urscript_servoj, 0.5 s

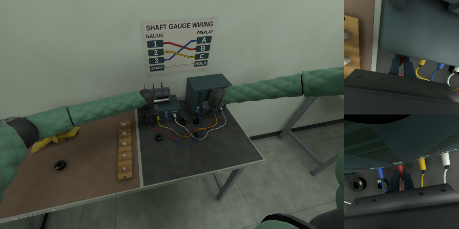R joints 90 58 -122 102 -123 44 -117, 801 -408 54, 41 0 -91, -1 -100 -1, 12. L joints 69 23 -90 90 63 -79 69, 805 -29 52, 14 0 -99, 0 -100 0, 13. Torso joints 829. Base. Camera 145 -23 741, 69 -16 -70, -22 -98 0
servoj([1.5794, 1.0171, -2.1299, 1.7855, -2.1467, 0.7722, -2.0465]) # right
rq_move(227) # right
servoj([1.2122, 0.4000, -1.5751, 1.5651, 1.1014, -1.3707, 1.2094]) # left
rq_move(226) # left
set_torso([0.829])
set_base([0.000, 0.000, 0.0000])

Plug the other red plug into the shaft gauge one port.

servoj([1.5886, 1.0007, -2.1395, 1.7588, -2.1302, 0.7544, -2.0646]) # right
rq_move(255) # right
servoj([1.2289, 0.3915, -1.5916, 1.5363, 1.1184, -1.3521, 1.1955]) # left
rq_move(255) # left
set_torso([0.827])
set_base([0.000, 0.000, 0.0002])
